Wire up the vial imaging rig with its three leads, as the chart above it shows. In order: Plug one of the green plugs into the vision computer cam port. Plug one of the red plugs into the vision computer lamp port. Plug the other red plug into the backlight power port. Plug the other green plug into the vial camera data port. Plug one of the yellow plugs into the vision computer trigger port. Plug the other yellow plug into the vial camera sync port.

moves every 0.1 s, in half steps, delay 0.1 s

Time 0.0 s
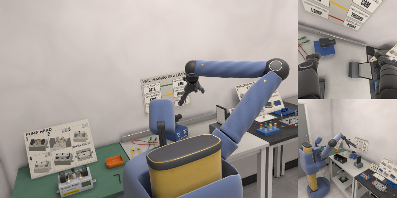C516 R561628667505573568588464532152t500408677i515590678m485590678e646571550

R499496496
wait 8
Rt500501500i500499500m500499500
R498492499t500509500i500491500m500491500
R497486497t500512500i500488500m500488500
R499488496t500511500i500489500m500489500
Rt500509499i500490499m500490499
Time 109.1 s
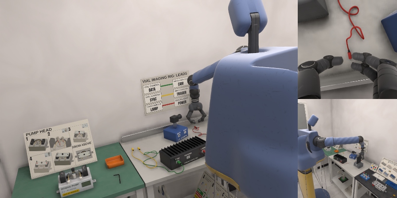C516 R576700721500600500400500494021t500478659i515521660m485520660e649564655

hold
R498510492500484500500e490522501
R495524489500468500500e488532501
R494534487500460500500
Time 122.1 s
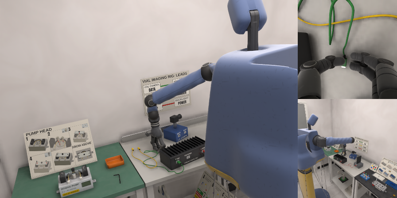C516 R495711641506599486456515589012t500482658i515516660m485517660e589584647

R505502482500502500500
R506502477500504500500
R506502479
R506504486509498504500t500497503e507498504
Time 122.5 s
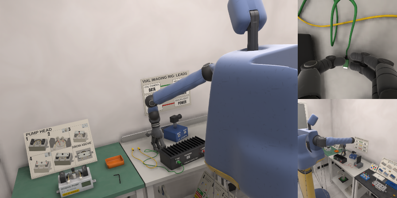C516 R496711638506599486458515589011t500484657i515516660m485517660e591584647

R504504491519494509500e517490508
R502506493524492512500
R501504496524492512500
R500500494522492512500t500501499
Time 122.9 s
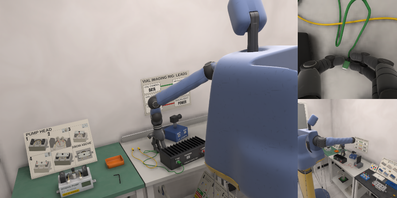C516 R496713637499600501453498588013t500481659i515516660m485517660e595582649

R500500494520494513500
R501502496515496508500
hold
hold
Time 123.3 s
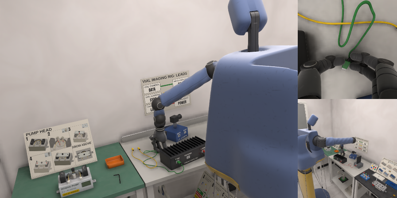C516 R496713637493599511450487586012t500482658i515516660m485517660e597582649

Rt500503501i500496500
Rt500504501i500495500
Rt500499501i500495500
Ri500495500
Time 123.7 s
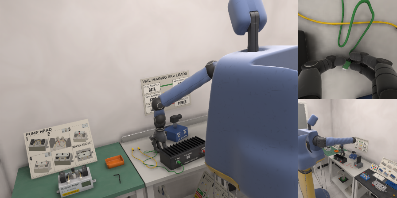C516 R496713637493599511450487586008t500485658i515513660m485517660e597582649

Ri500494500
hold
Ri500494500
Ri500494500
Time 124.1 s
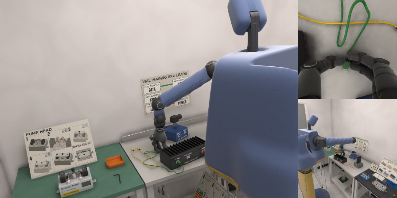C516 R496713637493599511451487586008t500483658i515509661m485517660e597582649

Ri500498500
Rt500504499i500496498m500496498
Rt500510496i500493495m500491496
Rt500513493i500490493m500489494
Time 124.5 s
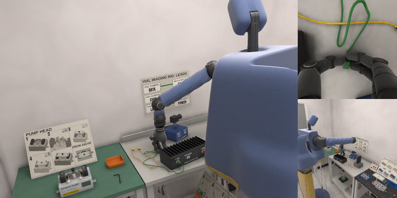C516 R496713637493599511451487586005t500484658i515507660m485516660e598582649

R499498498i500490494m500489495
R499480498t500512493i500490494
R499460498
R499450498t500513493i500491495m500489495e507472504
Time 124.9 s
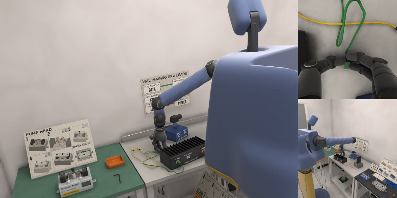C516 R496708637493599512451486586004t500484658i515505659m485516660e598580650

R501458496e505476503
R499474498e502488501
Re500500500
R499498498
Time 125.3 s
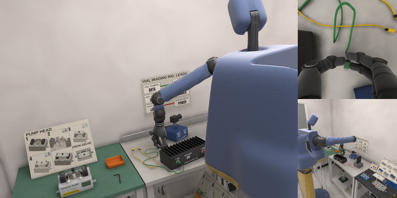C516 R496704637493599512450486586003t500485658i515505660m485516660e599576650

hold
hold
R513492500500486500500
R529488508499468498500
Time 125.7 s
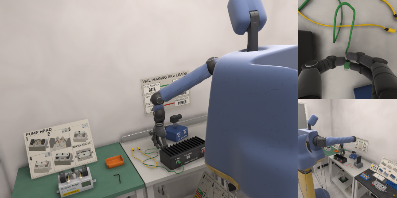C516 R497703637493599511447487584003t500485658i515505660m485516660e600576651

R551484516501446496500e550470513
R564482521500430494500e560462514
R572480525500420494500e573462514
R576484524502416493500e574464512
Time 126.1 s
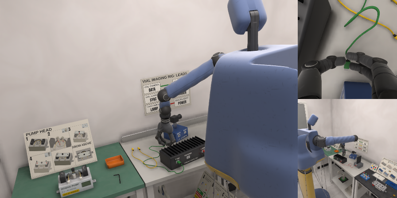C516 R510700642492599508414489549003t500485658i515505659m485516660e613568653

R574488526503414495500t500513492i500490494m500487494e571464508
R574492526503414495500e566466506
R577496528505414494500e572470504
R576496526505416496500e571476502
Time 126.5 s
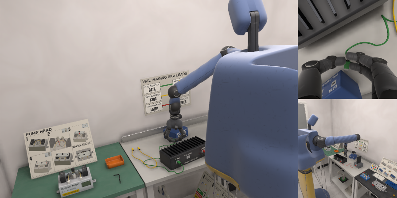C516 R526699648491599506401491488003t500485658i515505659m485516660e628560655

R576500526506416498500e573476500
R570500527506418498500e568484499
R560508535506430498500e568512499
R541512542504450499500e558528500
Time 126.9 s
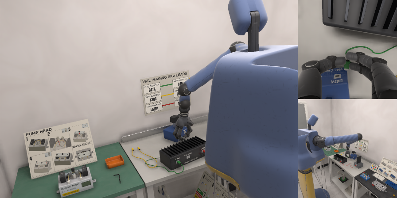C516 R541700655488599504424494435003t500485658i515504659m485516660e643557655

R522516539502472499500e529526500
R505512530e504512501
R498508513
hold
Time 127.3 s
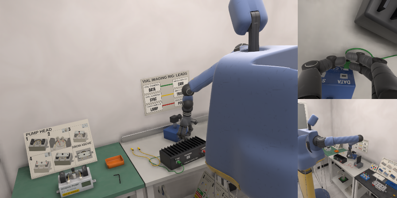C516 R543703662488599503433494426003t500485658i515504659m485516660e646560655

hold
hold
R501498498502500499500
R499498498
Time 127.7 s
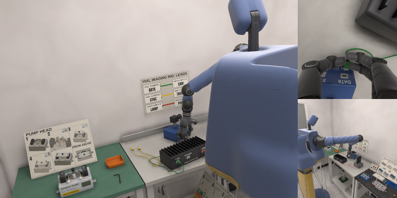C516 R544703662488599504432495426003t500485658i515504659m485516660e646560655

hold
hold
hold
R495494504501500502500
R489494512502500501500
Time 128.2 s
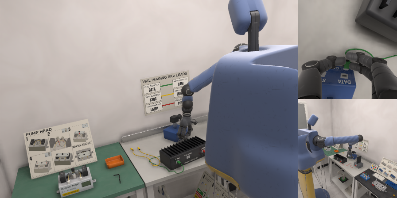C516 R543703662488599504433495426003t500485658i515504659m485516660e646560655

R487494514502500501500
R489496512
R490496509
R490496507
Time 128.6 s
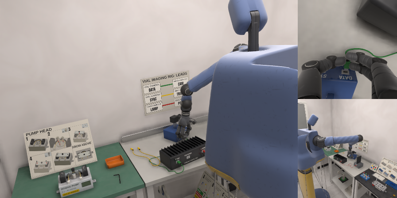C516 R541703666487599505433495426003t500485658i515504659m485516660e644560655

R487496512
R484496515
hold
R491494505
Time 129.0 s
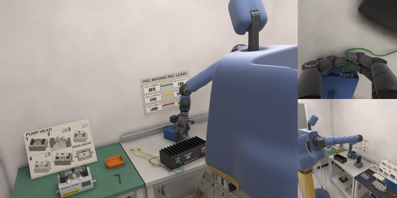C516 R539703668488599505433495426003t500485658i515504659m485516660e642561655

R498496499
R499496496
R501496496
hold
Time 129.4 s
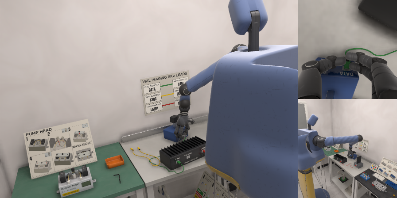C516 R539703668487599505433495426003t500485658i515504659m485516660e643561655

hold
hold
hold
hold
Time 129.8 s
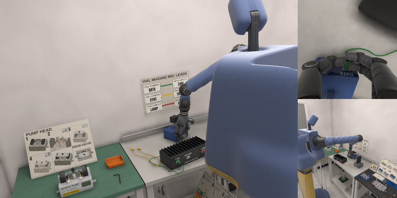C516 R539703668487599505433495426003t500485658i515504659m485516660e643561655

R501494496
hold
R501496496
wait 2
R501498496506500505500
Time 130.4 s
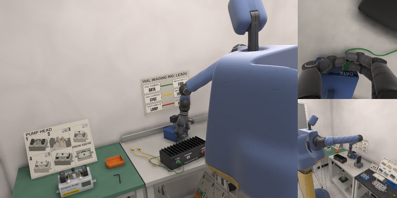C516 R539702668487599505433495426003t500485659i515504659m485516660e643561655

R501500496508500506500
R495498504506500505500e502502499
R487496512
hold
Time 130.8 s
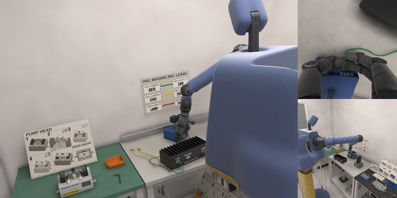C516 R539703668484598508433496426003t500485658i515504659m485516661e644561655

R492496502
R498498499
R501498498
R501496496
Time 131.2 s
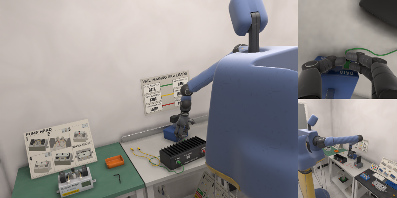C516 R539703668484598509433496426003t500485659i515504659m485516661e645561655

hold
hold
R499498498t500512493i500493496m500489495
R498498499t500504497i500503499m500496497
Rt500494501i500510500m500504499
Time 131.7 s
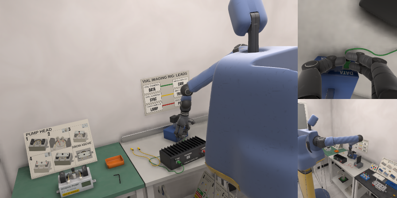C516 R539703668484598509433496426003t500485659i515504659m485515661e645561655

Rt500491500i500517501m500507500
Rt500490501i500518501m500507500
Rt500494500
R501496498t500498500i500505500m500502500
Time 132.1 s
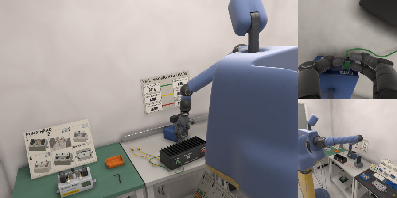C516 R538703668484598509433496426023t500476659i515521660m485522660e644561655

R503492495t500501500
R509478489t500501500i500499500
R511464482501502502500t500502500i500497500m500498500
R496454464508506506500t500503499i500499500m500498499
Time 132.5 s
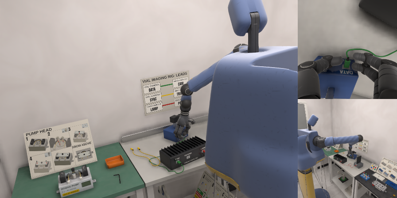C516 R540699667484598509432495427024t500476659i515523660m485523660e648559654

R469452444518510511500t500501500i500498500m500498500e504488499
R436462431526516517500t500502499m500498499e473494502
R414476425526522524500t500499500i500500501m500500501e449512504
R404484422519522524500t500500501i500500501m500500501e433526505
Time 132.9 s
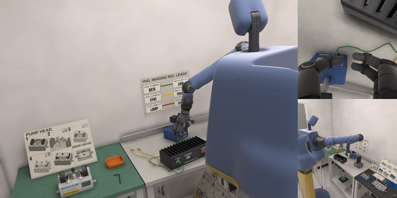C516 R531692656475594524426498433021t500478658i515521660m485521660e642558655

R405484425508522521500t500500501m500501500e418520503
R402484427496520514500e406510498
R404482428485520504500e394504493
R400478429475520493500e377494486
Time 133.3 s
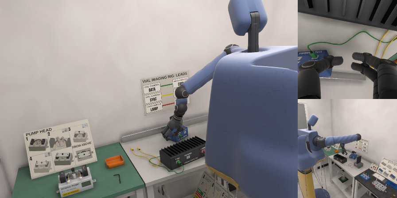C516 R510689641469590531417490445021t500478659i515521661m485521660e621559654

R398480430467520480500i500500499e367498478
R402480435464520471500e362514471
R407484439463520465500e355516461
R419490442470516469500
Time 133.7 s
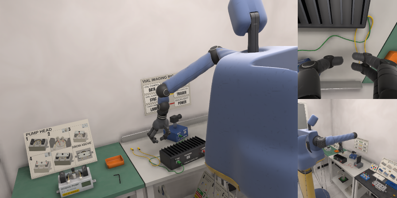C516 R490686626487598512408492461021t500478659i515521660m485521660e592560648

R429498450482510480500
R449504461493506490500
R469506474
R485502484500500500500
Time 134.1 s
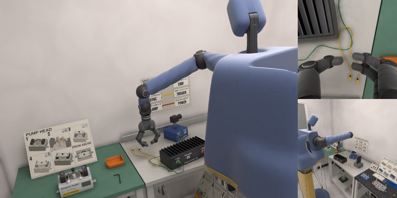C516 R477686617500600501405500468021t500478659i515521660m485522660e575563641

hold
hold
R499500498
hold
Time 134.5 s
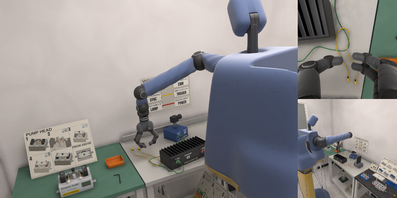C516 R476686616500600500405500468021t500478659i515521660m485522660e574563641

hold
hold
R499498498
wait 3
R494486508500498500500e490472493
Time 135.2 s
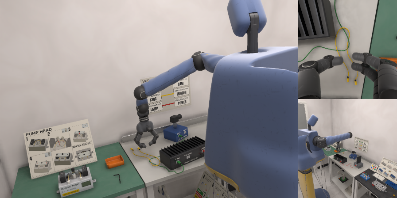C516 R476687616500600500405500468021t500478659i515521660m485522660e574563641

R488478522e484450488
R473488552500496500500e480468487
R462508578500492500500
R456522598500490500500
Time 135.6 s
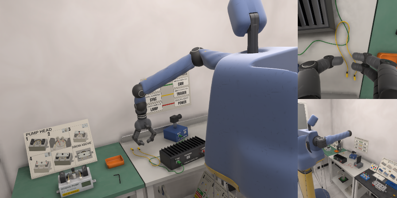C516 R470686629500600500407500464021t500478659i515521660m485521660e570557638

R452524606500490500500
R450522608502490499500
R452522606502490501500
R457528590502490501500
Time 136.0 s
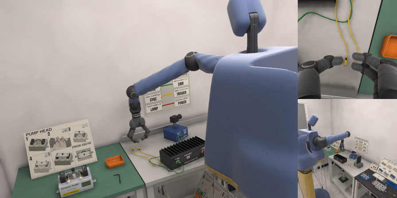C516 R460691650501600499409500458021t500478659i515521660m485521660e560564633

R468532570502492501500
R482534537
R493530512
R501520498
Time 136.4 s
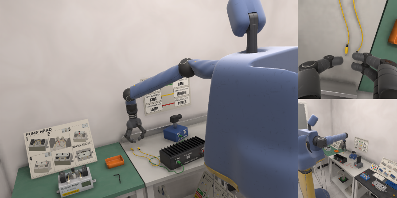C516 R456698660501600499411500454021t500478659i515521660m485521660e553571628

hold
hold
hold
R504512486499498504500
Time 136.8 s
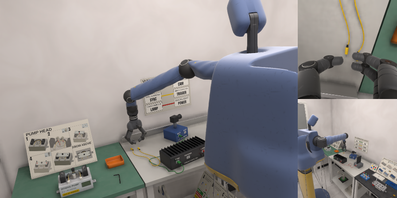C516 R456700659500600500411500454021t500478659i515521660m485521660e553572629

R510528476498498509500
R515538473497498511500
R516538475496498509500
R511534480496498507500
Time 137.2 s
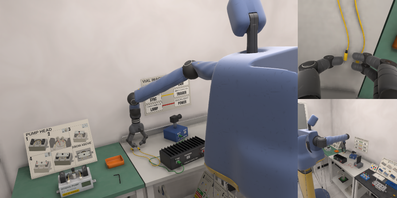C516 R458707655494600498412494453021t500478659i515521660m485521660e561576634

R505528488
R500524494
R501522496
R499510498
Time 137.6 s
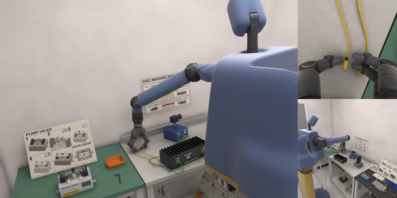C516 R459713654492600497412492453020t500479658i515521660m485521660e563580634

Rt500503500i500496500m500496500
R499502498t500503501m500495500
Rt500503501i500495500
Rt500502501i500495500m500495500
